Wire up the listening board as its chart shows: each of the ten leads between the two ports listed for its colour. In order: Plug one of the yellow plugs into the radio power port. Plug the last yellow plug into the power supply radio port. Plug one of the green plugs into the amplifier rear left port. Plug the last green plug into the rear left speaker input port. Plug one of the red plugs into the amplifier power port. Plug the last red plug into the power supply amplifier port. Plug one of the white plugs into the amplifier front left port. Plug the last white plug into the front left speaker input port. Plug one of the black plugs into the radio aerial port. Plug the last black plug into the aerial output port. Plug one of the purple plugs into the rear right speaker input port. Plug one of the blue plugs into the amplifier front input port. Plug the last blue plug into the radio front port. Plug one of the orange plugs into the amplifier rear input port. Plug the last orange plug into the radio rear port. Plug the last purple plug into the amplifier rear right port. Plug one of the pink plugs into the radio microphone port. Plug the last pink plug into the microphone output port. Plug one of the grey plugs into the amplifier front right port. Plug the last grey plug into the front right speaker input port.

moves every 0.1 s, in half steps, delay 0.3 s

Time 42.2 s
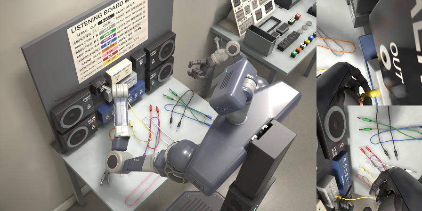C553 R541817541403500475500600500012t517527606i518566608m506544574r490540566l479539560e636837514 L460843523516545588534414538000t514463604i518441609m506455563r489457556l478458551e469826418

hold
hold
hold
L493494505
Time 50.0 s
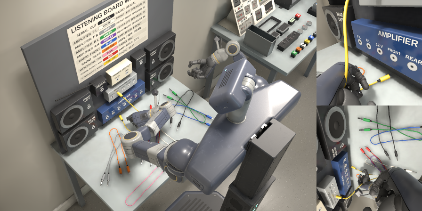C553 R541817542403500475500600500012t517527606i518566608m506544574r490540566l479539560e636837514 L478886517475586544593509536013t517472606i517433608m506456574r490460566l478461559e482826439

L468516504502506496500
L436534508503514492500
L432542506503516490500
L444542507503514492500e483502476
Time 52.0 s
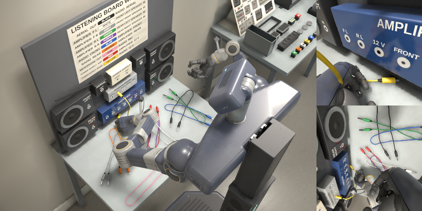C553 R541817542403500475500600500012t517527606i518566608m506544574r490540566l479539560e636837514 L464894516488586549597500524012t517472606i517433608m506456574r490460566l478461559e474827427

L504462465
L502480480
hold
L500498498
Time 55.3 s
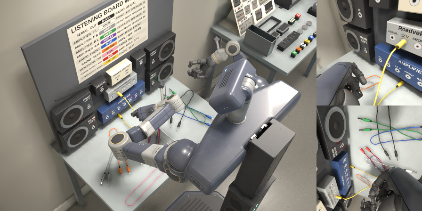C553 R541817542403500475500600500012t517527606i518566608m506544574r490540566l479539560e636837514 L489852502483587547594500535032t516485608i516421609m506456574r490460566l478461559e471817433

hold
hold
hold
L502498498
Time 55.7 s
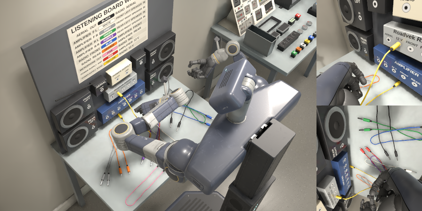C553 R541817542403500475500600500012t517527606i518566608m506544574r490540566l479539560e636837514 L492850505481587546593500538032t516485608i516421609m506456574r490460566l478461559e473811439

hold
hold
hold
hold
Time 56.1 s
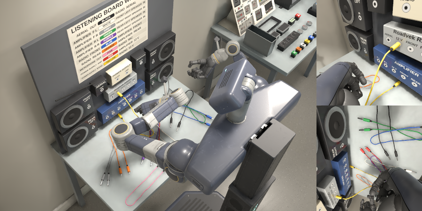C553 R541817542403500475500600500012t517527606i518566608m506544574r490540566l479539560e636837514 L492850505481587546593500538032t516485608i516421609m506456574r490460566l478461559e473811439

hold
hold
hold
hold
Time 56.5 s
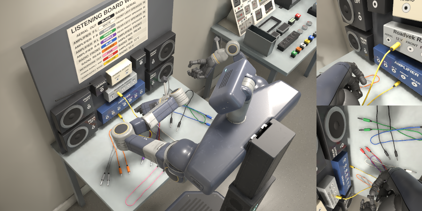C553 R541817542403500475500600500012t517527606i518566608m506544574r490540566l479539560e636837514 L492850505481587546593500538032t516485608i516421609m506456574r490460566l478461559e473811439

hold
L509524527504492502500t501497499i501504499
L517550554506484501500t502488499i502512499
L510570563508482501500e553522542
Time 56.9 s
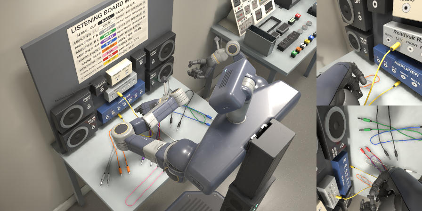C553 R541817542403500475500600500012t517527606i518566608m506544574r490540566l479539560e636837514 L492850505481587546593500538032t516485608i516421609m506456574r490460566l478461559e473811439

L491576559510482501500t500496499i500502499
L472580550510480501500t500496498i501504498m500500498r500500498l501499499
L454580540508480503500t500502500i500503500m499500500r501500500l500500501
L443580529508482503500t500499501m500500501r500500501l500500501e531520510
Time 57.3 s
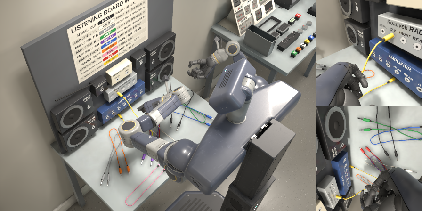C553 R541817542403500475500600500012t517527606i518566608m506544574r490540566l479539560e636837514 L493859515476585547589499546018t517476607i517431608m506456574r490460566l478461559e481815446

L436576518508484501500t500501500i500501500m500500501r500500501
L426568505506490499500t500492497i501507497m500500498r500500498l501500498
L423560493t500499500i500502500m501500500r500500499l501500500
L428546485t501496499i501504499m500500498r500500498l500500498
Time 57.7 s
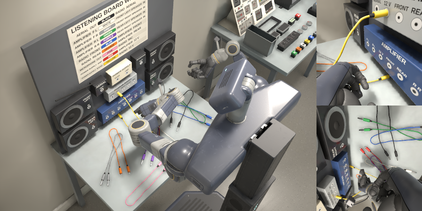C553 R541817542403500475500600500012t517527606i518566608m506544574r490540566l479539560e636837514 L484877525467581548581498558015t517475606i517433607m506457574r490460566l478461560e490820450

L443532481500500500500t500502502i499496502m500500502r500500501l500500501
L468514486
L491504493t500502501i499497501
hold
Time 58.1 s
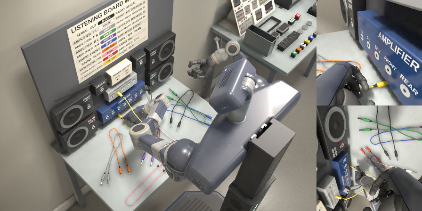C553 R541817542403500475500600500012t517527606i518566608m506544574r490540566l479539560e636837514 L468890525466580548578496562009t517471606i518437606m507457573r490460565l479461559e489824447

hold
L478514503498500502500
L457528509497502504500
L461530511498502504500
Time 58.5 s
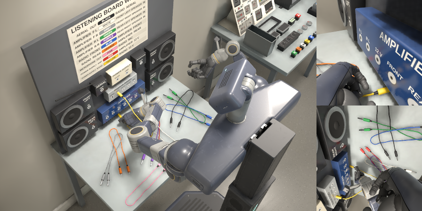C553 R541817542403500475500600500012t517527606i518566608m506544574r490540566l479539560e636837514 L464892523465580548578497562012t517472607i517434608m506457575r490460566l479461560e488825445

L477526511
L487520510500500502500
L493512507
L496506502
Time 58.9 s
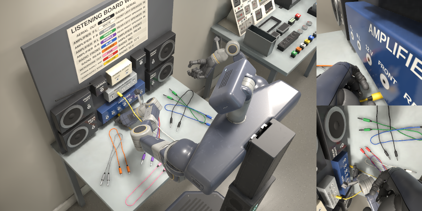C553 R541817542403500475500600500012t517527606i518566608m506544574r490540566l479539560e636837514 L458897525464580547579499561012t517472606i517434608m506457575r490460566l479461560e492826447

hold
hold
Lt500496500i500504500
Lt500495500i501505500
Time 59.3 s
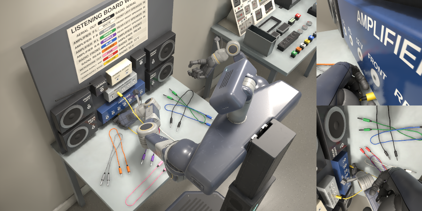C553 R541817541403500475500600500012t517527606i518566608m506544574r490540566l479539560e636837514 L456900527463581546579501561012t517472606i517434608m506457575r490460566l479461560e498826451

Li501505500
Li501505500
Lt500499500i500505500
Lt500502500i500505500
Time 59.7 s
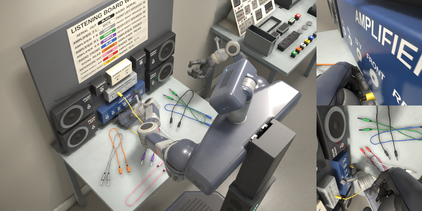C553 R541817542403500475500600500012t517527606i518566608m506544574r490540566l479539560e636837514 L456900527463581546579501562007t517469607i518437608m506457575r490460566l479461559e498826451

Lt500503500i500505500
Lt501497498i501503498m500500499
Lt501488495i502508495m500500497r500500498l500499498
Lt502482491i503513491r500500497l500500497
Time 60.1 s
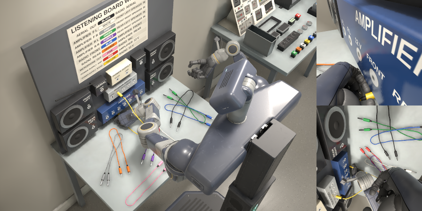C553 R541817541403500475500600500012t517527606i518566608m506544574r490540566l479539560e636837514 L456900527463581546579501562003t517468607i518442608m506457575r490460566l479461559e498826451

Lt502482490i503516490m500500497l501500497
Lt502482490m500500497r500500497l501500497
Lm500500497r500500497
Lt502482490i504517489m500500497r500500497l500500498
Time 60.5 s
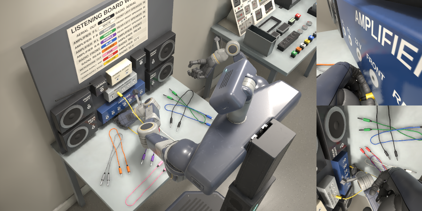C553 R541817542403500475500600500012t517527606i518566608m506544574r490540566l479539560e636837514 L456900527463581546579501562001t518467606i519444608m506457572r490460564l479461558e498826451

Lm500500497r500500497l500500498
hold
L502502498m500500497r500499497l500499498
L509494493
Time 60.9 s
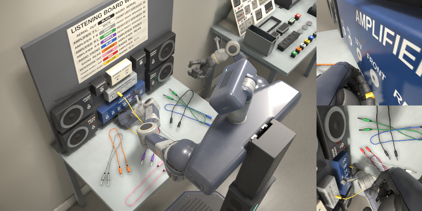C553 R541817541403500475500600500012t517527606i518566608m506544574r490540566l479539560e636837514 L456900527463581547579500561000t518466606i519444608m506456567r491460560l479461554e497826451

L520484485e472494487
L536470482t502483491i504516490m500499498r499499499l500499499
L548460482t501486492i503514491r499499499
L563454488t502484491i504515490
L574450495t502482490i504517489m500499499r500499499l500499499
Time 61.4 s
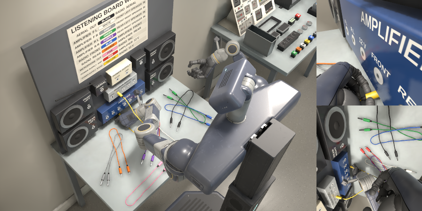C553 R541817542403500475500600500012t517527606i518566608m506544574r490540566l479539560e636837514 L459898526463580547579500561000t518466606i518444608m507456565r491459557l479459552e492825448

L574442499t502482489i504518488
L566432500r500498499
L554420500e496470517
L544414495e490464515
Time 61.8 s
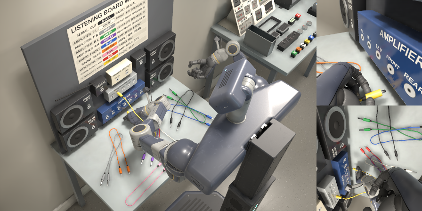C553 R541817542403500475500600500012t517527606i518566608m506544574r490540566l479539560e636837514 L471889524463580547579500561001t518465606i518444609m506455563r490458556l479458551e490824447

L531408490e487464512
L523406489e487464510
L519404490e489462511
L513408490498498502500e493462513
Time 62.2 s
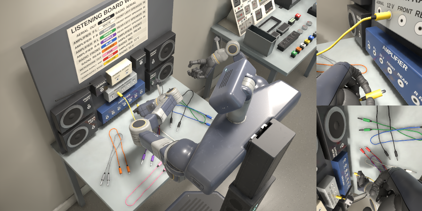C553 R541817542403500475500600500012t517527606i518566608m506544574r490540566l479539560e636837514 L483872524463580547579500561001t518465607i518444609m506455562r490457556l478458551e489819450

L494428497491494513500e509458523
L476448505486490520500e518440532
L467456508497490506500t502483490i504516489e500446516
L464456506513492488500t501488493i503512492e473466489
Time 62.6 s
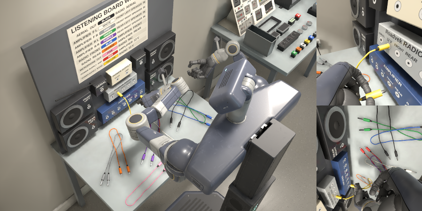C553 R541817542403500475500600500012t517527606i518566608m506544574r490540566l479539560e636837514 L488852522463580547579501562001t518465607i518444609m506455562r490457556l478458551e486811452

L464458502521496477500t501491495i502509494e456480473
L464456500525498473500t501491496
L466454498527498471500
L469454496527496471500
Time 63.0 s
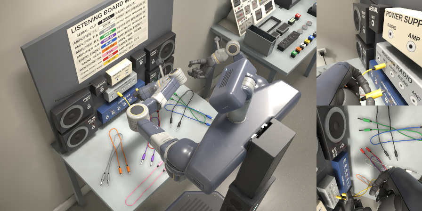C553 R541817542403500475500600500012t517527606i518566608m506544574r490540566l479539560e636837514 L481842524457579543574504567001t518465607i518444609m506455562r490457556l478458551e485800455

L475454489527496471500
L478454481525498473500e458500453
L486458467525498473500e459508446
L497464456527498471500e463522442
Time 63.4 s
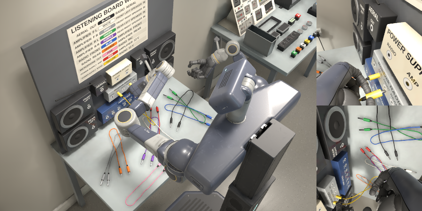C553 R541817542403500475500600500012t517527606i518566608m506544574r490540566l479539560e636837514 L474832524472577557571476567001t518466607i519444609m506455562r490457556l478458551e475799446

L500472452525498471500e469530441
L497478456521498475500t501489494i502511493e475530447
L480488486514498484500t501487493i502512492e486516467
L464500516t501491496i502509495
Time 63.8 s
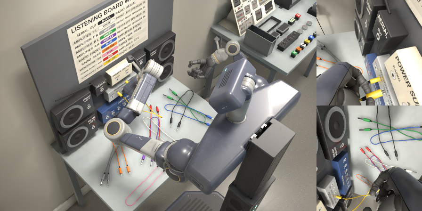C553 R541817542403500475500600500012t517527606i518566608m506544574r490540566l479539560e636837514 L472822518489567573560446559001t518466607i519444609m506455562r490457556l478458551e465803431

L472504517
L491500505t501490495i499510494
Lt501491495i500509495
L502498496
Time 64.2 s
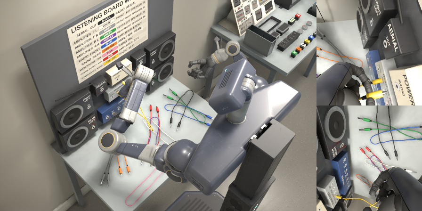C553 R541817541403500475500600500012t517527606i518566608m506544574r490540566l479539560e636837514 L468820516494561579553435554002t517466607i522444609m506455562r490457556l478458551e463805427

hold
hold
hold
hold
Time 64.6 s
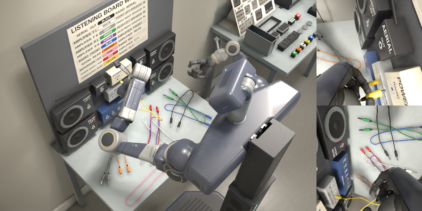C553 R541817542403500475500600500012t517527606i518566608m506544574r490540566l479539560e636837514 L467820517494562579553435555001t517466607i518444609m506455562r490457556l478458551e463804428

hold
hold
hold
hold
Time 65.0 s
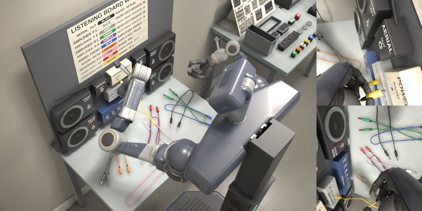C553 R541817542403500475500600500012t517527606i518566608m506544574r490540566l479539560e636837514 L467820517494562579553436555001t517466607i518444609m506455562r490457556l478458551e463804428

hold
hold
L498498498497506490500
L494498501494514481500
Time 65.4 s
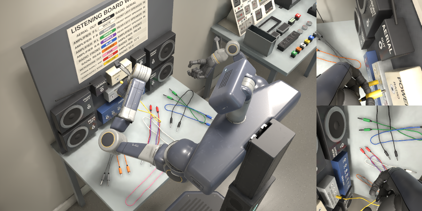C553 R541817542403500475500600500012t517527606i518566608m506544574r490540566l479539560e636837514 L467820517494562579553436555001t517466607i518444609m506455562r490457556l478458551e463804428

L492498503493516477500
L492498503495514476500
L492498503496508486500
L492500503
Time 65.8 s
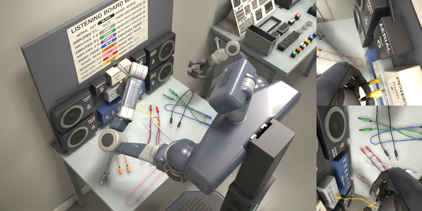C553 R541817542403500475500600500012t517527606i518566608m506544574r490540566l479539560e636837514 L467820517502564577551433554001t517466607i518444609m506455562r490457556l478458551e463804428

L491500505
L489498507
L489496509
L489494509
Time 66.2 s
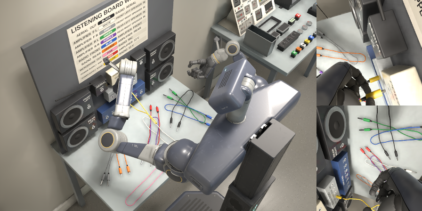C553 R541817542403500475500600500012t517527606i518566608m506544574r490540566l479539560e636837514 L465820519514565575547429553001t517466607i518444609m506455562r490457556l478458551e463804428

L487494512502500500500t502489494i502511493
L485496512t503488493i503513492
L485496512t503486493i503515491
L486496514t504485492i504516489
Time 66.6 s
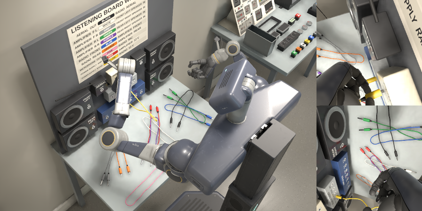C553 R541817541403500475500600500012t517527606i518566608m506544574r490540566l479539560e636837514 L463820521514565574547430553001t517465606i518444609m506455562r490457556l478458551e464803430

Lt504483491i504518488
Lt505483490i504519487
hold
hold
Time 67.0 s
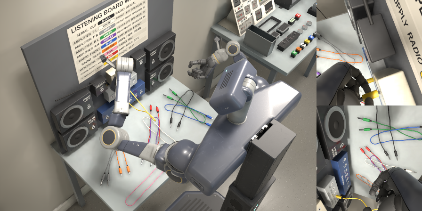C553 R541817541403500475500600500012t517527606i518566608m506544574r490540566l479539560e636837514 L462820522515565574547429553001t516465606i518443609m506455562r490457556l478458551e464802431

hold
hold
hold
L496496502t505485492i504517489e496490497
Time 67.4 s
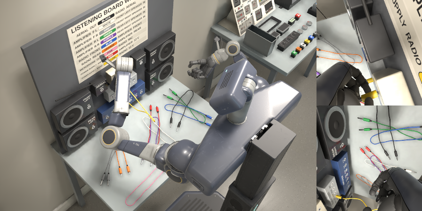C553 R541817541403500475500600500012t517527606i518566608m506544574r490540566l479539560e636837514 L462820522515565574547429553001t516464606i518443609m506455562r490457556l478458551e464802431

L500498498t502493497i501508496e495494495
Lt500501500i500499500
L500498498t500502500i500498500
Lt500503500i500497500
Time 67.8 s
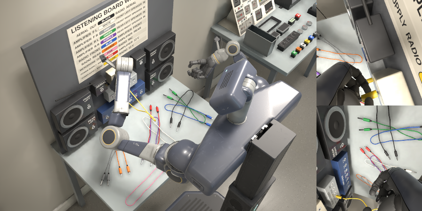C553 R541817541403500475500600500012t517527606i518566608m506544574r490540566l479539560e636837514 L462820522515565575547429552001t516465606i518443609m506455562r490457556l478458551e464801430

Lt500504500i500496500
Lt500502500
Li499497499m500501503r500501502l500501501
L501498494t501500500m500501506r500504504l501503503
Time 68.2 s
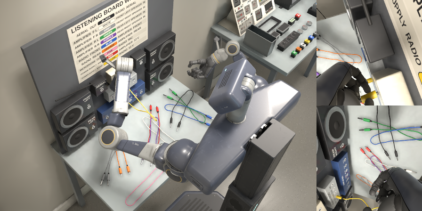C553 R541817542403500475500600500012t517527606i518566608m506544574r490540566l479539560e636837514 L462820522515565575547429552004t516467606i518441609m506455562r490457556l478458551e464801430

Li500500499r500501505l500502504
Lm500500506r500501503l501502504
Lt501500501m500500505r500499504l500501505
Lm500501505r500500504
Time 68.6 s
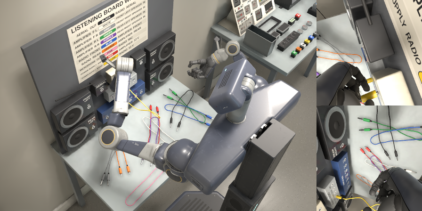C553 R541817542403500475500600500012t517527606i518566608m506544574r490540566l479539560e636837514 L462820522515565575548429552007t516469606i518437608m506456567r490459559l479460553e464801430

Lt501500500l500499503
L503500496502498502500r500500502l501500502
L507502493505494505500
L509502493507492507500r500501501
